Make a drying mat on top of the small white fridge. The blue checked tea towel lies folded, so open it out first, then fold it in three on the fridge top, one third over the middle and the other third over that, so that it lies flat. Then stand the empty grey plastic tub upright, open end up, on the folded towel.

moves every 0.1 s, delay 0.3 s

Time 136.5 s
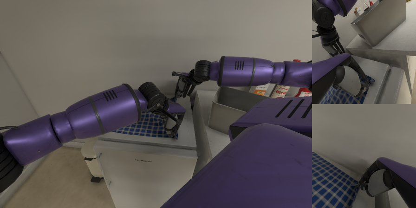C535 R539631468478596517512486598000t525582714i537596719m507594717r478593713l452596691e662551362 L523645389500600500437500423000t528430713i529404715m511424624r483430611l463431600e405570290 E462534

Lt499502502i499498502m500500495r499499495l500499496
Lt499503502i499496502
Lt499504502i499495502
Lt499508502i499492502m499502505r500501503l501501503
Lt499512503i498489503m499500513r500501511l501502506
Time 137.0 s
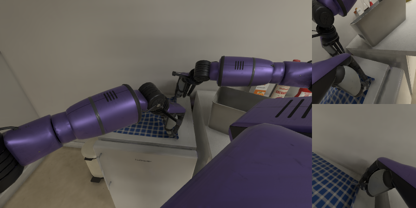C535 R539631468478596517512486598000t525582714i537596719m507594717r478593713l452596691e662551363 L523645389500600500437500423000t528432714i529405716m512424614r483429602l463429592e405570290 E462534

Lt499512503i498489503m499498510l501504507
L499503498t499511503i498489503m500499507r500500507l501504506
Lt499508502i498492502m500500504r500500504l501502504
Lt499507502i498493502m500500504r500500503
L500504499t499504502m500500503l500498503
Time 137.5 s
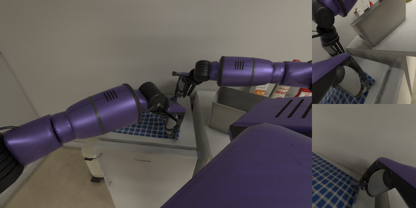C535 R539631469478596517512486598000t525582714i537596719m507594717r478593713l452596691e662551363 L523644389500600500437500423001t527438716i528398718m511423625r483430612l463432599e405570290 E462534

L500503499t500497500i500501500m500500501l500498502
Lt501487497i502512497m500500496r500499496l500498498
Lt502479494i503520494m500501494r500500495l501499495
L500502499t501484495i502515495m500501494r500500495
L500501499t501485495i502513495m500500494r500500495l501499496
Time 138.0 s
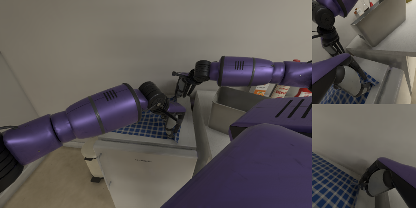C535 R539631468478596517512486598000t525582714i537596719m507594717r478593713l452596691e662551363 L523644389500600500437500423005t526441718i527394719m511424629r483430615l463432604e405570290 E462534

Lm500500494r500499495l501499496
L500502499t501486496i502513496m500500495r500499495l501499496
Lt501487496i502512496m500500495r499499495l500499496
L500503499t501489497i502510497m500500495r499499495l500499496
Lt500491498i501508498m500500495r499499495l500499496
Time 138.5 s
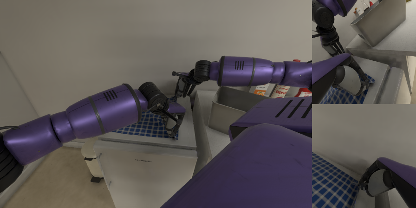C535 R539631468478596517512486598000t525582714i537596719m507594717r478593713l452596691e662551363 L523645389500600500437500423000t527430715i529404717m512424619r483429606l463430596e405570290 E462534

Lt501487496i502513496m500499496r500498497l500499497
L500503499t501486495m500498497r500498498l500498498
L500503499t502478492i504521492m500498498r500497499l500499499
Lr499497499
Lt502475491i504523491r499498499
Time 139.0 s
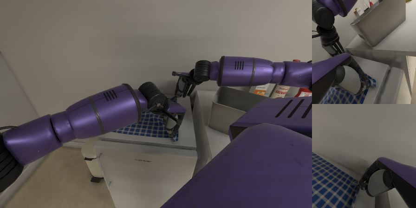C535 R539631468478596517512486598000t525582714i537596719m507594717r478593713l452596691e662551363 L523644389500600500437500423000t527431716i529404718m512423612r483428600l462428590e405570290 E462534

Lt502474490i504524490m500500499
hold
L501502498i503525490r500499499
L501502498
hold
L500503499t502473490
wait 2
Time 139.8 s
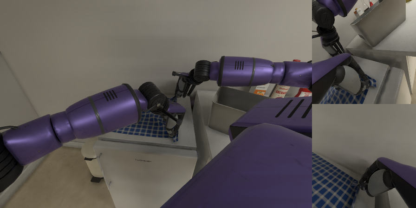C535 R539631468478596517512486598000t525582714i537596719m507594717r478593713l452596691e662551363 L523644389500600500437500423000t527431716i529405718m512421610r482425598l461427589e405570290 E462534

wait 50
L499500499
R503499499 L499497499
R504498500 L500493500500499499500
L501488499499499498500
R505497499 L501486499499499498500
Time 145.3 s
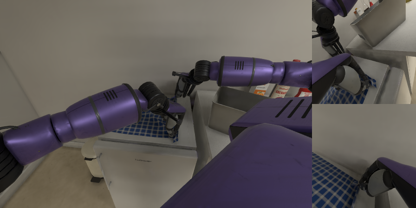C535 R539631468478596517512486598000t525582714i537596719m507594717r478593713l452596691e662551363 L523644389500600500437500423000t527431716i529405718m512421610r482425598l461427589e405570290 E462534

R507498499 L502486499499498498500e498493500
R509497498499500500500 L503488499498497497500e498491500
R511496497 L505488499498497495500e498494500
R513494497499500499500 L506490499497496494500
R516494496499501498500 L507490498497495493500
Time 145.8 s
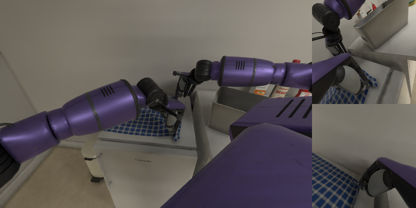C535 R541631469478596517512486598000t525582714i537596719m507594717r478593713l452596691e664554361 L524638389504600499439501421000t527431716i529405718m512421610r482425598l461427589e404565290 E462534

R517493496499501497500 L509491498496494493500
R517493496499500497500 L510492498496494492500
R516492497499500497500 L511492498497494492500e497504500
R516493496499500497500 L510492498497494492500e495495500
R514493497499500497500 L510491498498495492500
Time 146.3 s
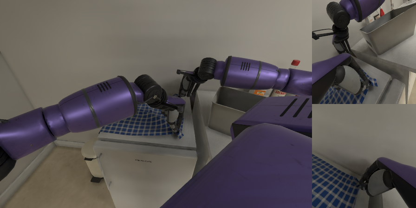C535 R547629468480597515513487598000t525582714i537596719m507594717r478593713l452596691e666562358 L527634389514599494446503416000t527431716i529405718m512421610r482425598l461427589e403566290 E462534

R513492497499500497500 L510490497498496492500
R512492496498500496500 L509493496498496493500
R512493497 L509493497498495492500
R512493497499500497500 L510493497497496492500
R512492496499500496500 L510493497497496492500
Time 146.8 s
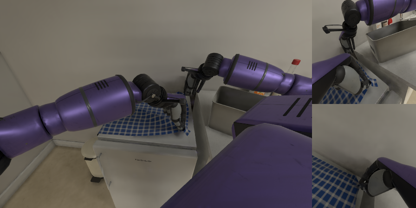C535 R556624467485598514512488598000t525582714i537596719m507594717r478593713l452596691e669571354 L534629388531595490456505411000t527431716i529405718m512421610r482425598l461427589e401564290 E462534

R512490497499501496500 L511493497498496492500
R512491498499501497500 L510493497499496492500
R511491497499500497500 L509495496499496493500
R509493497499500497500 L508496496498497494500
R506494497499500497500 L507497496499498495500
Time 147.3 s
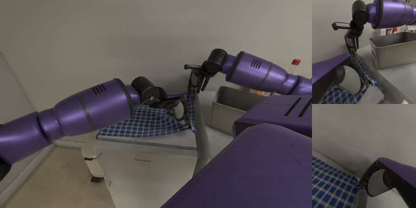C535 R563621466490599513513489598000t525582714i537596719m507594717r478593713l452596691e669574352 L540625387545589489464507407000t527431716i529405718m512421610r482425598l461427589e399570288 E462534

R504496498 L505497497499499496500
hold
L502499499
R501499498
hold
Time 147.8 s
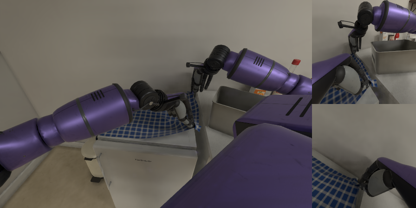C535 R567618465494599511513489599000t525582714i537596719m507594717r478593713l452596691e669574352 L544623386553584490469508405000t527431716i529405718m512421610r482425598l461427589e398573288 E462534

hold
hold
hold
R500499498
hold
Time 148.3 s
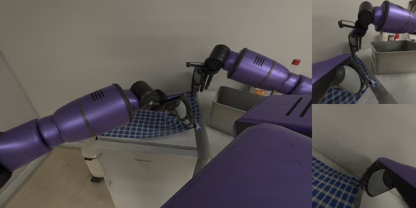C535 R567618465494599511513490599000t525582714i537596719m507594717r478593713l452596691e669574352 L544623386554584489469508405000t527431716i529405718m512421610r482425598l461427589e398573288 E462534

hold
hold
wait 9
Re496471512
Re496468511
Re496468511
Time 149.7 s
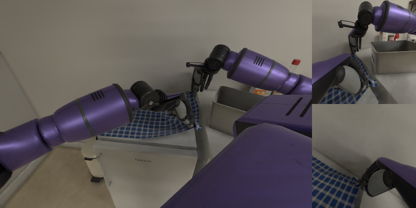C535 R567618465494599511513490599000t525582714i537596719m507594717r478593713l452596691e669574352 L544623386554584489469508405000t527431716i529405718m512421610r482425598l461427589e398573288 E462534

hold
Re495470511
hold
hold
Re494476512
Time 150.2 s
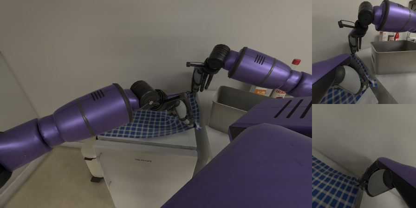C535 R567618465494599511513490599000t525582714i537596719m507594717r478593713l452596691e670569352 L544623386554584489469508405000t527431716i529405718m512421610r482425598l461427589e398573288 E462534

hold
hold
Re492478512
hold
hold
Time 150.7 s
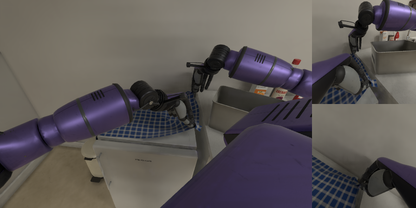C535 R567618465494599511513490599000t525582714i537596719m507594717r478593713l452596691e671566351 L544623386554584489469508405000t527430716i529405718m512421610r482425598l461427589e398573288 E462534

Re493482512
hold
hold
hold
Re491481513
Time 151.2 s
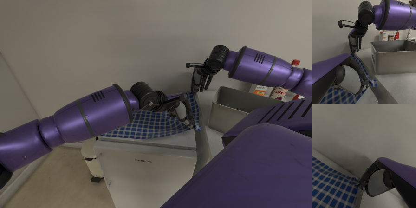C535 R567619465494599511513490599000t525582714i537596719m507594717r478593713l452596691e671564352 L544624386554584489469508405000t527430716i529405718m512421610r482425598l461427589e398574287 E462534

Re491481513
Re492480513
Re492481512 Le500507499
hold
hold
hold
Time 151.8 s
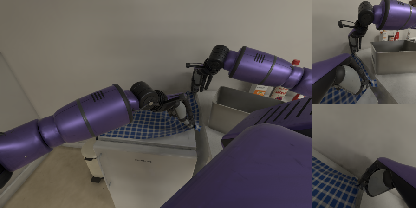C535 R567619465494599511513489599000t525582714i537596719m507594717r478593713l452596691e671563352 L544623386554584489469508405000t527430716i529405718m512421610r482425598l461427589e398574288 E462534

hold
hold
R501499499
hold
hold
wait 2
